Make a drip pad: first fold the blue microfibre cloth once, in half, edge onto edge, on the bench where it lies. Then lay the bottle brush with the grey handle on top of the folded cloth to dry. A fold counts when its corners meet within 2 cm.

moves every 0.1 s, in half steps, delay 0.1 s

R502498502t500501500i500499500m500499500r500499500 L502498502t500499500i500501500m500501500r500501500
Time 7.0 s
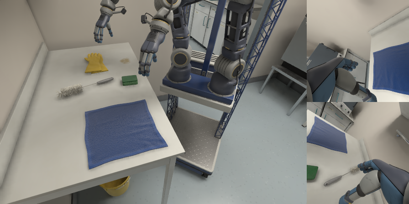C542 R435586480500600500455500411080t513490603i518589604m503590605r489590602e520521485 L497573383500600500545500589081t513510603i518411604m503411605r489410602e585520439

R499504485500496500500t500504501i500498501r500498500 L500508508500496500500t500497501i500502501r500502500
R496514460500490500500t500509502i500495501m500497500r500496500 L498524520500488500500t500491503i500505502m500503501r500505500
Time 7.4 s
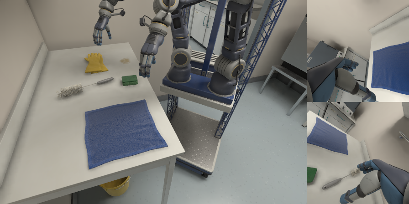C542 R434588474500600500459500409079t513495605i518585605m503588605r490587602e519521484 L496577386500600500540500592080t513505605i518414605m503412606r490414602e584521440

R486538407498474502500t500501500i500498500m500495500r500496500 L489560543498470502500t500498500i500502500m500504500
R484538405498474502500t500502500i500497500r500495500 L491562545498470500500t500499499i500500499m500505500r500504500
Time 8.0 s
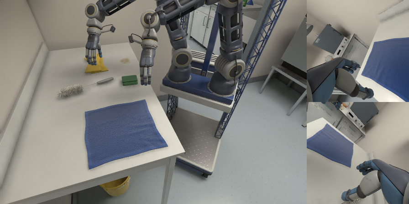C542 R428601443501600498488498401070t513499605i518580605m503582605r490580602e505526480 L492597400501600498507502600067t513499604i517420607m503419605r490422602e573523441

R484538405500474502500i500496500r500495500 L489562545500470502500t500494500i500507499m500505500r500505500
R486538405498474502500t500501499i500498499m500495500r500496500 L489562543498470500500t500495500i500504500m500506500r500505500
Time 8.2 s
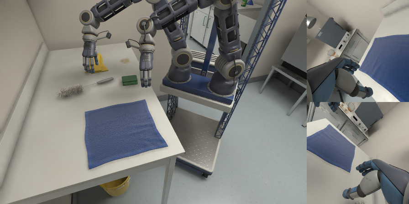C542 R427606432501600498498498400061t513503605i518576606m503579605r490576602e499529477 L491604404500600497496503600060t513496604i517424605m504422605r490425602e568525442

R486538405498474500500t500502500i500497500m500495500r500495500 L492560539498470500500t500495500i500505500m500505500r500505500
R484538405498474500500t500504500i500496500m500495500r500496500 L493558535498470500500t500495500i500505500m500505500r500505500
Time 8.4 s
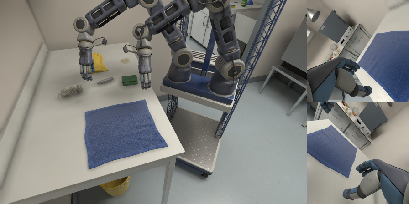C542 R425610422501600498508498400059t513504605i518575605m503576605r490574602e493533473 L489611409501600497484504599054t513493604i517427605m504426605r490428602e562528443

R486544405498472502500t500504500i500495500m500495500r500495500 L494556529500474500500t500496500i500505500m500505500r500504500
R488550410498470502500i500496500m500495500 L495558525500482500500m500505500
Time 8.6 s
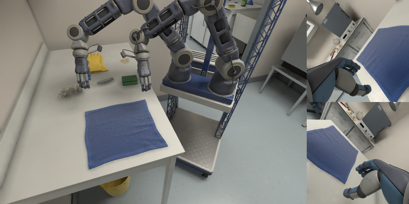C542 R423615411501600497518497402054t513506605i517572606m503573605r490571602e486539468 L488618412501600496473504596048t513490604i517431605m504429605r490431602e556532444

R491538435498478500500t500503500i500496500m500495500 L496544520500490502500t500496500i500502500m500501500
R497516473498490500500t500504500i500497500 Lt500488499i500506500m500503500e487510483
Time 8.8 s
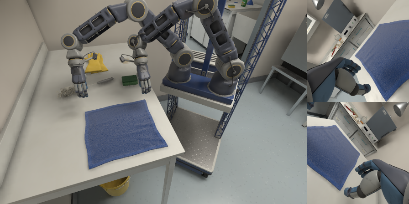C542 R421621401501600497529497404050t513508605i517570605m503570605r490569602e479546463 L488624415502600496468504595044t513489604i517433605m504432605r490432602e551535445

Rt500507500i500496500 Lt500496500i500503500m500502500e498504469
Rt501516498i500491499m500496499 L504498499500500500500t500503500i500499500e500504467
